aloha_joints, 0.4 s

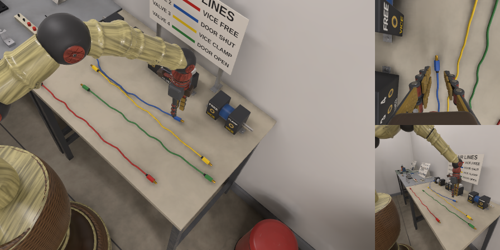R joints 40 34 22 75 0 49 61, 549 -433 76, 0 1 -100, -98 20 0, 30. Torso joints 248. Base. Camera -144 -573 1115, 52 6 -85, 28 -95 10
[0.700, 0.589, 0.386, 1.312, 0.007, 0.854, 1.068, 0.23, 0.248, 0.000, 0.000, 0.000]

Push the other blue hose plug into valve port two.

[0.700, 0.646, 0.410, 1.291, 0.007, 0.795, 1.067, 0.23, 0.248, 0.000, 0.000, 0.000]
